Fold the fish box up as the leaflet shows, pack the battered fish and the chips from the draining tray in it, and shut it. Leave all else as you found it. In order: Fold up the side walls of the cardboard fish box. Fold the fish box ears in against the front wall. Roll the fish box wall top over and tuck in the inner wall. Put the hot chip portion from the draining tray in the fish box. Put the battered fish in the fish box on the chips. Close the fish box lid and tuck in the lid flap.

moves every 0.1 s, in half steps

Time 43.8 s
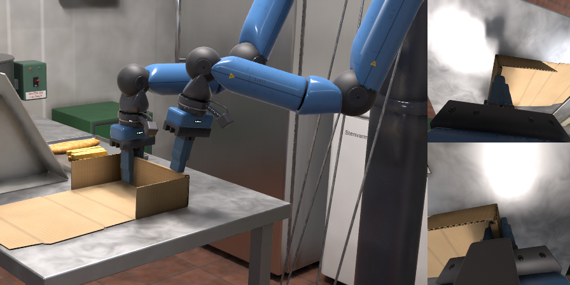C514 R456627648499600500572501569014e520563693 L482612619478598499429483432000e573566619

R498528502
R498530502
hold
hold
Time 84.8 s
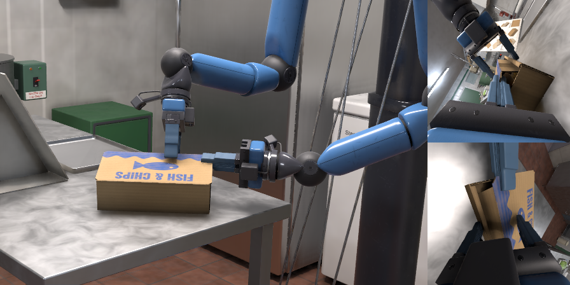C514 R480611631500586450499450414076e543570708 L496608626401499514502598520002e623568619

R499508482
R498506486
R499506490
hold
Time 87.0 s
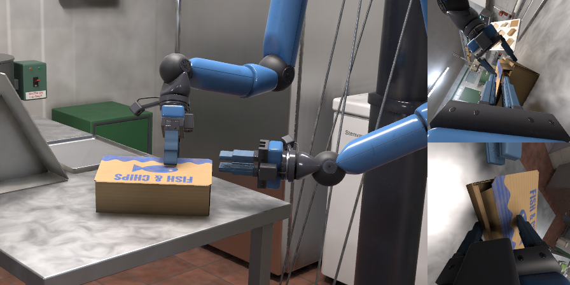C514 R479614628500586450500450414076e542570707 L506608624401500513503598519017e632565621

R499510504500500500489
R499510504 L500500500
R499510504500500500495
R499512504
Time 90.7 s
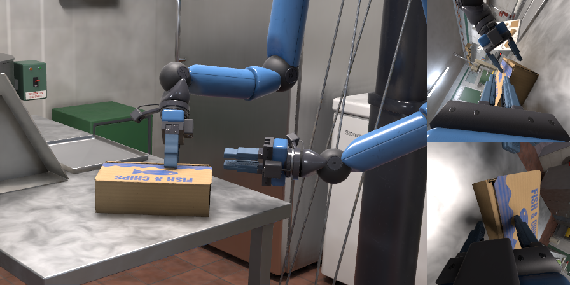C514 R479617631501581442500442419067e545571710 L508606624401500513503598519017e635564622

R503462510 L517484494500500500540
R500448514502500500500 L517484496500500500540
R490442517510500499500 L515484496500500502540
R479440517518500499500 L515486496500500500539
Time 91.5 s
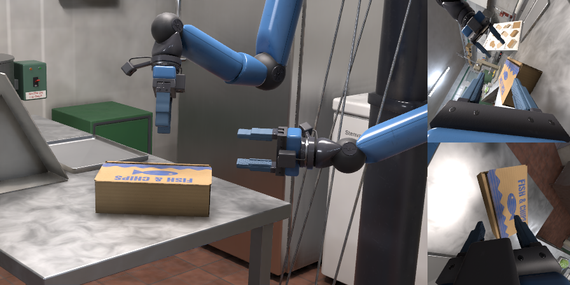C514 R474594637500591458500458409066e534569703 L515599622401501513503598519060e643560627

R487462508514500500500 L510492497
R495486503
hold
hold
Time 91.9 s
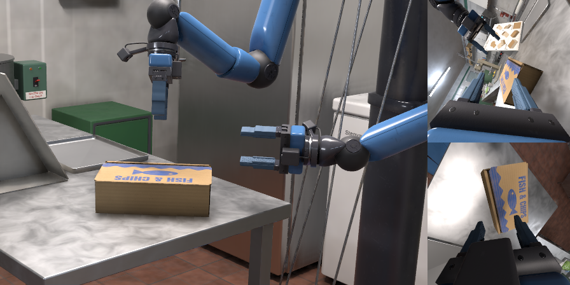C514 R472587639500594466500466406066e530567700 L517598621401500513503598519060e644560628

hold
hold
R500500498 L502498500
hold
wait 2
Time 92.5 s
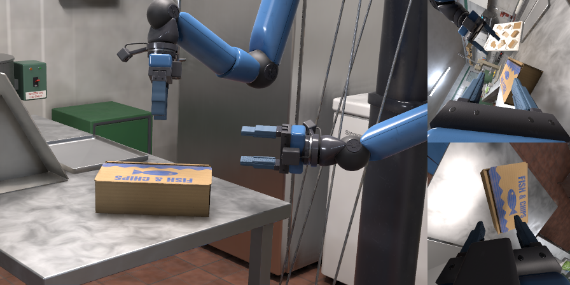C514 R472587638500594466500466406066e530567700 L517598621401500513503598519060e644560628

R499538490498500500464
R497576477496500499500
R500590474496500501500
R501584476496500501500
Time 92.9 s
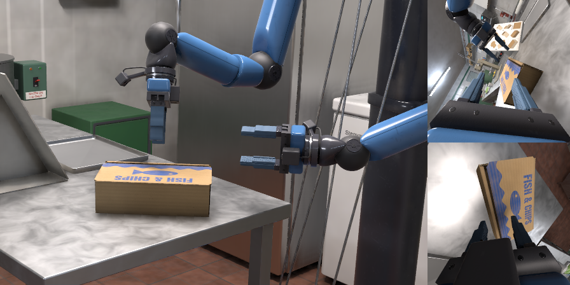C514 R471603634500593463500463407046e533568701 L517598621401500513503598519060e644560628

R502570486494500501500
R501552494
R500538500
R500528500498500500495
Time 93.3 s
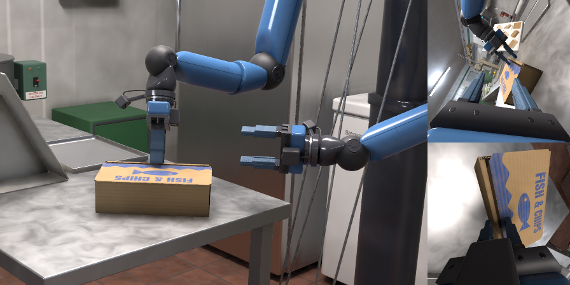C514 R471613633500592461500461408030e535569702 L517598621401500513503598519060e644560628

R498520498492500501500
R500516500488502500494
R500518500486502500500
R500520502486500498492
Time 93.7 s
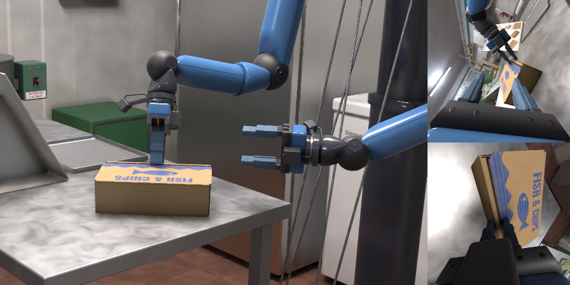C514 R471614633499587451500451413020e537569705 L517598621401500513503598519060e644559628

R500524502488500498500
R501528504490500499500 L496502497500500500500
R500532502
R502534500
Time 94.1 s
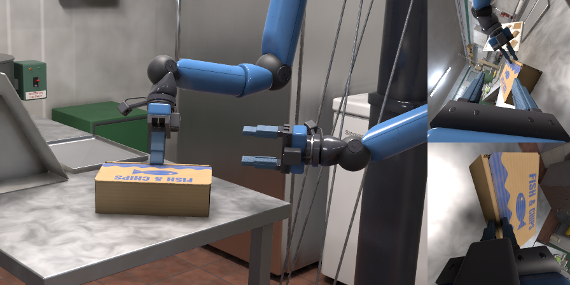C514 R471614633499582443500443418019e539570707 L518598621401500513502598519060e644560628

R500536500506500499506
R500538500
hold
hold
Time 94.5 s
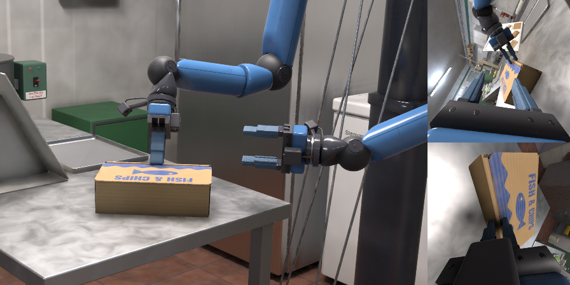C514 R471614633499581442500442418019e539570707 L518598621401500513502598519060e644560628

R500538500508500497490
hold
hold
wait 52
R500536500510500499514
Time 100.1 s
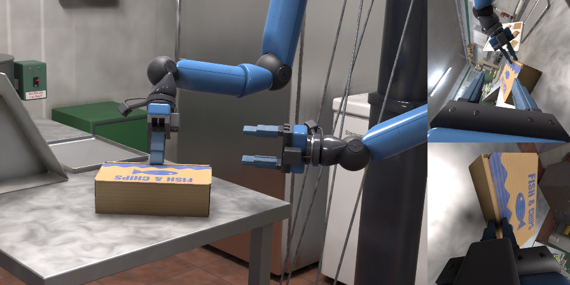C514 R471614633499581442500442419018e539570707 L518597621401500513502598519060e644560628

R500528502
R500520502
R501512504
R501502504506500499496 L496500499
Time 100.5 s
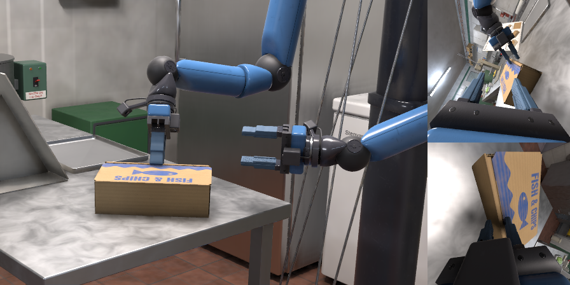C514 R471615633500583444500444417032e540570707 L517598621401500513503598519060e644560628

R499488504
R501476508502500500528
R503458510
R500444512502500500500
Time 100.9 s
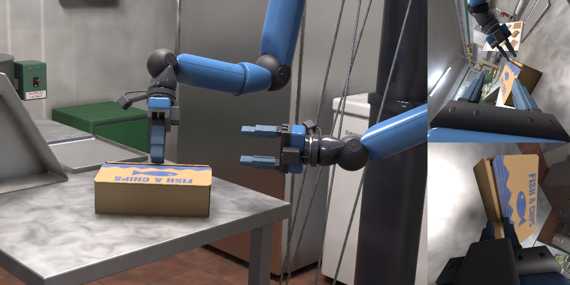C514 R471609635500584445500445416018e540570707 L517598621401500513503598519060e644560628

R498436512510500499500
R497434510520498499500
R497434506526498500500
R499438504524498499500
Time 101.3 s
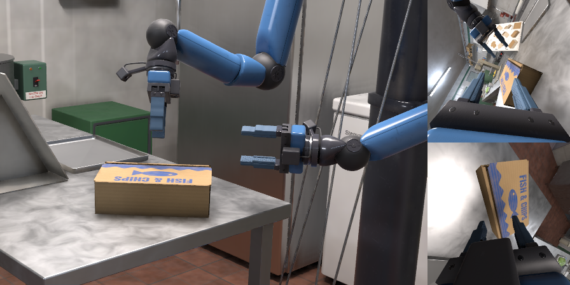C514 R471595637500590456500456410060e534569703 L517598621401500513503598519060e644560628

R502462502514498500500
R500486502
hold
hold
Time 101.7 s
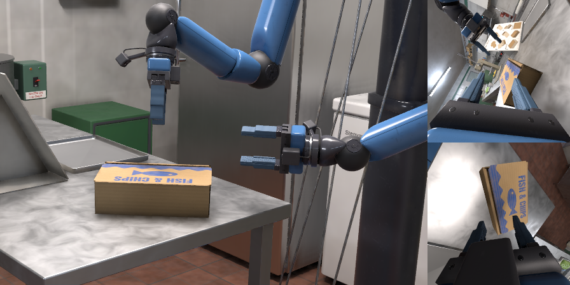C514 R471590637500592462501462408060e531568701 L517598621401500513503598519060e644560628

R500502500
hold
hold
hold
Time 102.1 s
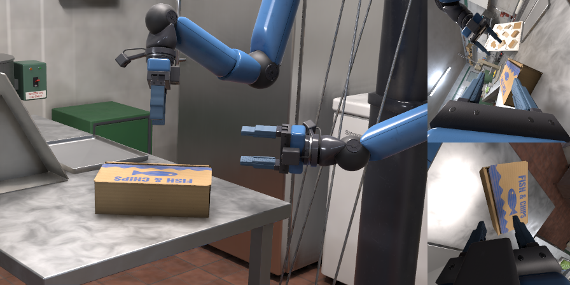C514 R471590638500592462501462408060e531568701 L517598621401500513503598519060e644560628

hold
hold
hold
hold
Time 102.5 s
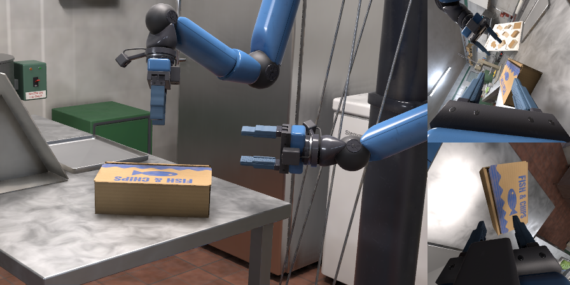C514 R471590638500592462501462408060e531568701 L517598621401500513503598519060e644560628

hold
hold
hold
hold
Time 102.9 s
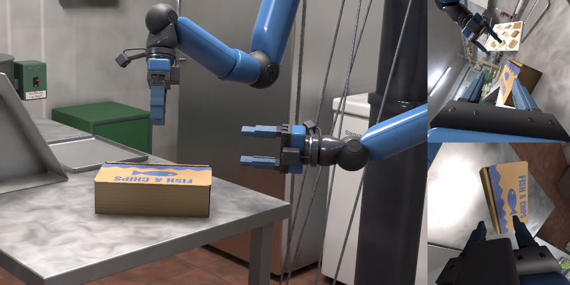C514 R471590637500592462501462408060e531568701 L517598621401500513503598519060e644560628

done
